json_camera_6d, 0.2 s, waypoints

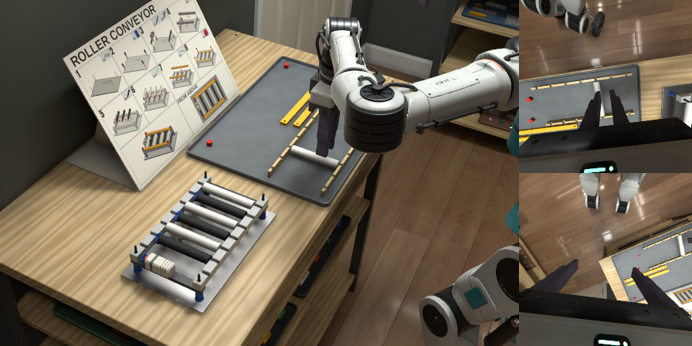R 418 -397 1477, -4 76 64, -86 30 -41, 128. L 137 -55 1381, -5 77 64, -46 55 -69, 21. Base. Camera 1732, 4 -76 -64
{"right": {"position": [0.418, -0.397, 1.477], "rotation": [0.505, 0.573, -0.646, -0.862, 0.298, -0.410], "gripper": 0.128}, "left": {"position": [0.137, -0.055, 1.381], "rotation": [0.884, 0.334, -0.327, -0.465, 0.551, -0.694], "gripper": 0.021}, "base": [0.000, 0.000, 0.000]}

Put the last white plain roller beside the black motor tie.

{"right": {"position": [0.418, -0.397, 1.477], "rotation": [0.505, 0.572, -0.646, -0.862, 0.298, -0.411], "gripper": 0.128}, "left": {"position": [0.154, -0.055, 1.403], "rotation": [0.884, 0.330, -0.332, -0.466, 0.558, -0.686], "gripper": 0.021}, "base": [0.000, 0.000, 0.000]}
